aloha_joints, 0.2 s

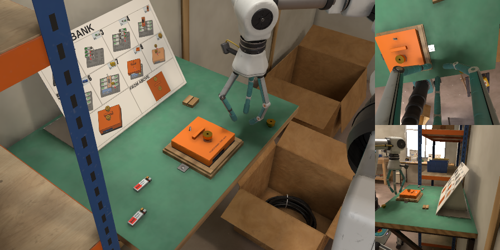R joints 113 79 -101 123 -84 94 0, 384 -306 927, 0 0 -100, -71 -70 0, 36, tips 0 -25 199, 21 12 199, -21 12 199. Torso joints 280. Camera 94 429 1582, 40 -63 -66, -85 -53 -1
[1.971, 1.373, -1.754, 2.150, -1.461, 1.637, -0.005, 0.20, 0.000, -0.025, 0.199, 0.021, 0.012, 0.199, -0.021, 0.012, 0.199, 0.280]

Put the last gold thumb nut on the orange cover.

[1.967, 1.469, -1.741, 2.169, -1.475, 1.662, -0.300, 0.21, 0.000, -0.025, 0.199, 0.021, 0.012, 0.199, -0.022, 0.012, 0.199, 0.280]
